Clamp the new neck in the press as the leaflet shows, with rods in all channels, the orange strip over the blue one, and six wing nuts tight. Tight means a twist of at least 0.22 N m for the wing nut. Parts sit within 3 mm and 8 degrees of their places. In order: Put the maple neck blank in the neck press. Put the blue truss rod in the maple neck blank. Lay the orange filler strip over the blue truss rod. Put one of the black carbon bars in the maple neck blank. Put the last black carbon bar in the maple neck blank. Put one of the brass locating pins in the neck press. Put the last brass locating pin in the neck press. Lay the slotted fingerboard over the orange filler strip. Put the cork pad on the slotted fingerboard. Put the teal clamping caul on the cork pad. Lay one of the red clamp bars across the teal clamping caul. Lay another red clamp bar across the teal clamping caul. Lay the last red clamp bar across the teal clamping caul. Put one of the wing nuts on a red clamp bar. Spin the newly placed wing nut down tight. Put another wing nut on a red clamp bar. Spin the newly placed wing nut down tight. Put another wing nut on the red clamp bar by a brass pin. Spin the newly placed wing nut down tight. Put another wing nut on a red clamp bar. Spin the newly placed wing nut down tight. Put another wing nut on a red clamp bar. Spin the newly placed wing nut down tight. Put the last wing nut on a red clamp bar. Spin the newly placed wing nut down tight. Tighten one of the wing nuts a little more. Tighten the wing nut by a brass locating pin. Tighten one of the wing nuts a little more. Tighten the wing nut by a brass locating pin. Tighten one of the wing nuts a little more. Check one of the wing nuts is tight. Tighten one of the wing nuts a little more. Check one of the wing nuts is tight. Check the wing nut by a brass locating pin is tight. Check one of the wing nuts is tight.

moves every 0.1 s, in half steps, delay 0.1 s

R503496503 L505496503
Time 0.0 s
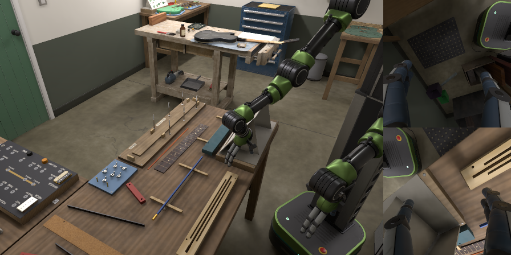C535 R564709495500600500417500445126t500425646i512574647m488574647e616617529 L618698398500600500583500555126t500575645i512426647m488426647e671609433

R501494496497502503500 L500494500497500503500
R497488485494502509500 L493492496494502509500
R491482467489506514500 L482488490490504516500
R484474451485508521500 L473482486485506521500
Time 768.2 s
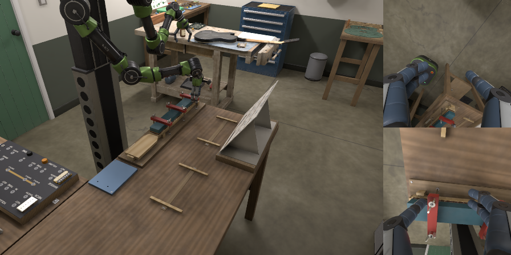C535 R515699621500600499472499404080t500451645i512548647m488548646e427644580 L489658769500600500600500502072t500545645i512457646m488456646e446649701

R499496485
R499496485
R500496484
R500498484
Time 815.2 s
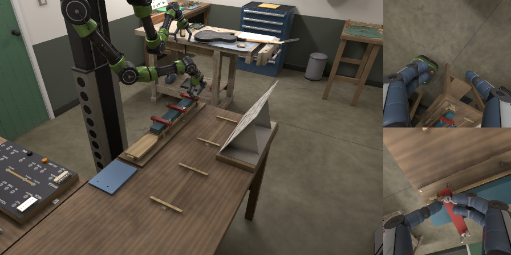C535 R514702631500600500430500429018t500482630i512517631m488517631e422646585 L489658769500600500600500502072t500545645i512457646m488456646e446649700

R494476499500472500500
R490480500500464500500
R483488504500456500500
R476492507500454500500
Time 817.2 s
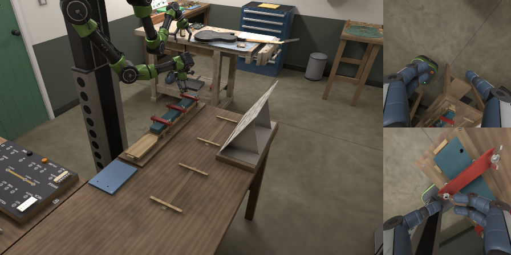C535 R491699641500600500548500412020t500481629i512518631m488518631e421645587 L489658769500600500600500502072t500545645i512457646m488456646e446649700

R496498499500494500500
hold
hold
hold
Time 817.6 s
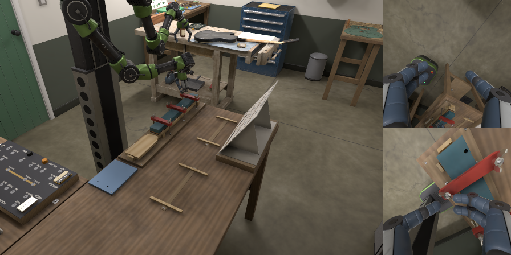C535 R491699641500600500552500415020t500481629i512518631m488518631e422645588 L489658769500600500600500502072t500545645i512457646m488456646e446649700

R498502500
R502506500
R502510500
R500512498
R498512498
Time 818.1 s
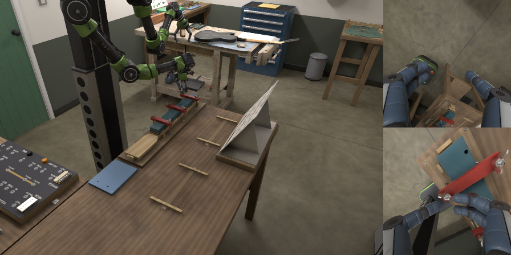C535 R491700641500600500552500414020t500481629i512518631m488518631e422645588 L489658769500600500600500502072t500545645i512457646m488456646e446649700

R497512497
R496512499
R498512500
R498510500
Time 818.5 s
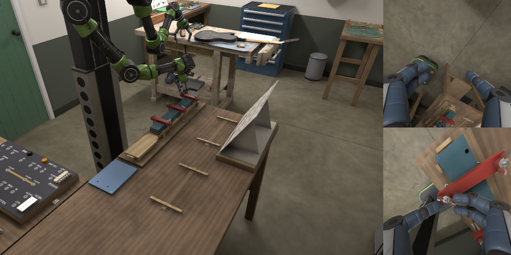C535 R491703641500600500552500414020t500481629i512518631m488518631e422645588 L489658769500600500600500502072t500545645i512457646m488456646e446649700

R498506500
R498504500
hold
hold
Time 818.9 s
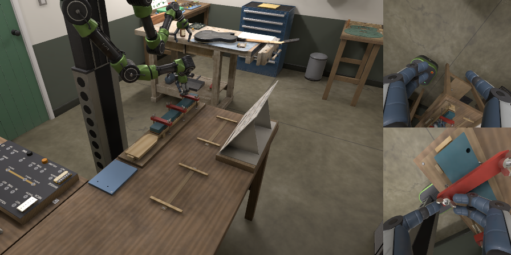C535 R491704641500600500552500414020t500481629i512518631m488518631e423644588 L489658769500600500600500502072t500545645i512457646m488456646e446649700

hold
R498498500500508500500t500504500i500496500m500496500
R498498502500516500500t500503499i500498499m500498499
R496498501500522500500t500509495i500493497m500493497
R496496501500524498500t500502499i500498499m500498499
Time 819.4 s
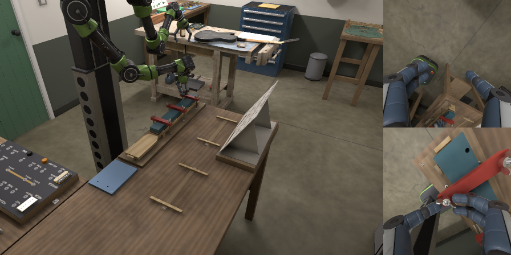C535 R491704641500600500549500413016t500483629i512516631m488516630e422645588 L489658769500600500600500502072t500545645i512457646m488456646e446649700

R496498501500524498500t500508496i500494498m500494498
R498498500500524498500t500512493i500491496m500491496
R498498500500524500500t500509495i500493497m500493497
R500498500502524500500t500504499i500496499m500498500
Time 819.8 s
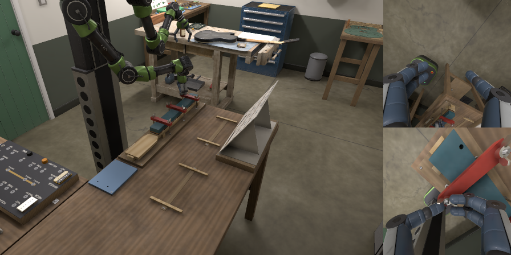C535 R491704641500600500536499407006t500489626i512512629m488510628e419646587 L489658769500600500600500502072t500545645i512457646m488456646e446649700

R500498502502524500500t500500502i500497500m500503503
R500498502500524500500t500499502
R498498500500524500500t500499502
R498500502500524500500t500498502i500498500m500501501
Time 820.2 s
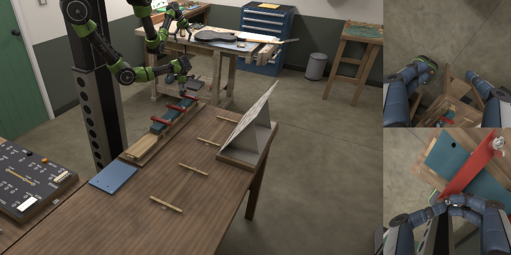C535 R491704642500600500523500403003t500491626i512512630m488509629e417647586 L489658769500600500600500502072t500545645i512457646m488456646e446649701

Rm500501501
hold
Rt500498502i500499500
hold
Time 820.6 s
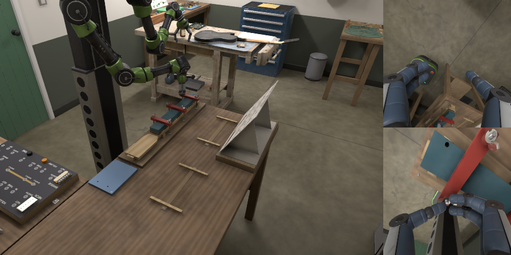C535 R491704642500600500513500401004t500490627i512512630m488510630e416648585 L489658769500600500600500502072t500545645i512457646m488456646e446649701

hold
R500500500500508500500m500501501
R500500500500516500500
R500500500500522500500
R500502500500522500500
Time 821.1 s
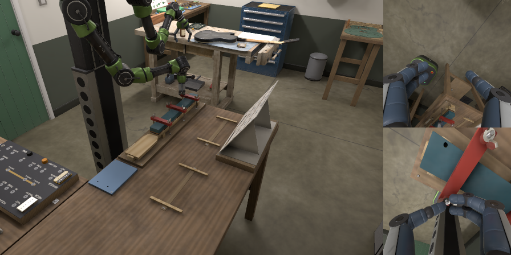C535 R491704642500600500509500400005t500489628i512512631m488510630e415649585 L489658769500600500600500502072t500545645i512457646m488456646e446649701

R500502502500524500500
R500502502500524500500
R500502502500524500500
R500502502498524500500
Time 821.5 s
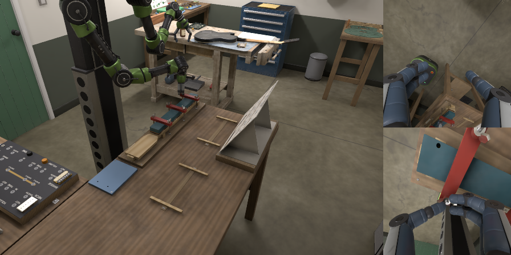C535 R491704642500600500496500400005t500489628i512512631m488511631e413650584 L489658769500600500600500502072t500545645i512457646m488456646e446649701

R500502502498522500500
R498502502500522500500
R498502502500524500500
R498502500500524500500
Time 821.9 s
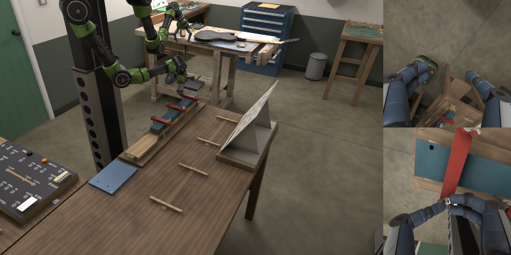C535 R491704642500600500483500401005t500490628i512512631m488511631e412650584 L489658769500600500600500502072t500545645i512457646m488456646e446649701

R498500500500524500500
R498500500500524500500
R498502502500524500500
R500502502500524500500
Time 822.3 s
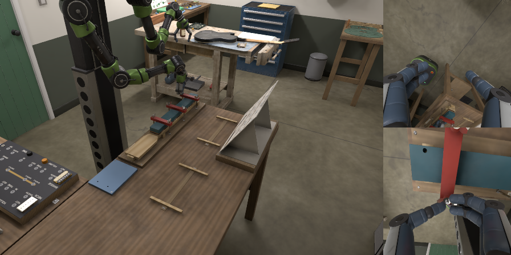C535 R491704642500600500469500405005t500489628i512512631m488511631e410651584 L489658769500600500600500502072t500545645i512457646m488456646e446649701

R500502502500524500500
R500500500500524500500
R500502500500524500500
R498502500500522500500
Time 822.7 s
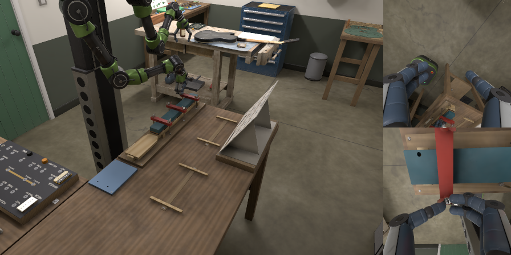C535 R491704643500600500457500410005t500489628i512512631m488511631e408652584 L489658769500600500600500502072t500545645i512457646m488456646e446649701

R498502500500522500500
R498502502500524500500
R500502502500524500500
R498502502500524500500
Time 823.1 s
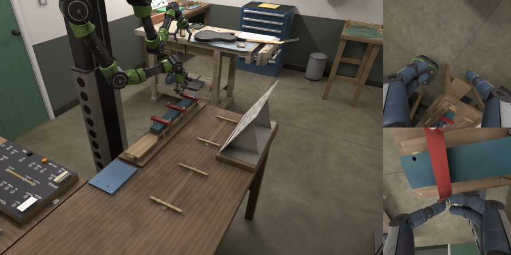C535 R491704643500600500445500416005t500489628i512512631m488511631e407652583 L489658769500600500600500502072t500545645i512457646m488456646e446649701

R498502502500524500500
R498502502500524500500
R498500502500524502500
R498500502500524502500
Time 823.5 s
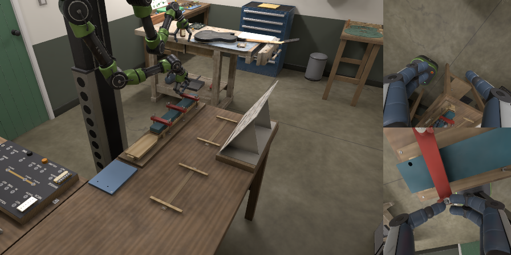C535 R491704643501600500434501425005t500489628i512512631m488511631e406652584 L489658769500600500600500502072t500545645i512457646m488456646e446649701

R500500500500522500500
R500502498500520500500
R500502498500514500500
hold
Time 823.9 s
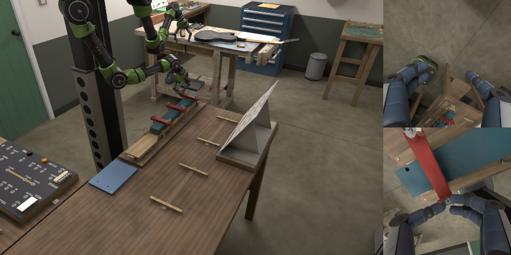C535 R491704643500600500425500433005t500489628i512512631m488511631e406652584 L489658769500600500600500502072t500545645i512457646m488456646e446649701

hold
hold
hold
R498500498500500500500
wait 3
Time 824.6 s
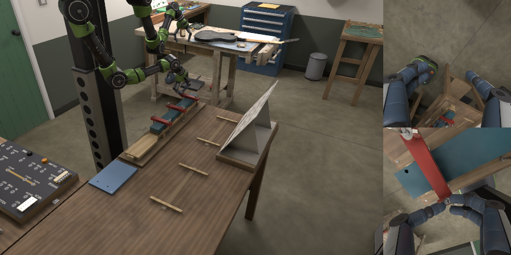C535 R492704643500600500423500436005t500489628i512512631m488511631e406652584 L489658769500600500600500502072t500545645i512457646m488456646e446649701

R498498500
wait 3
R498500500498494500500
R498500500498484500500t500497501i500501500m500502500
R496492499498478500500t500494501i500504500m500505500
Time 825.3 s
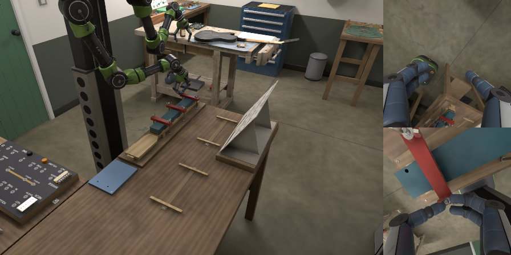C535 R491704643500600500425500434005t500489629i512512631m488511631e406652584 L489658769500600500600500502072t500545645i512457646m488456646e446649701

R496484499500476500500t500492501i500505500m500507500
R496476499500478500500t500493501i500505500
R497472497500478500500t500495500i500504499
R496476491500472500500t500498500
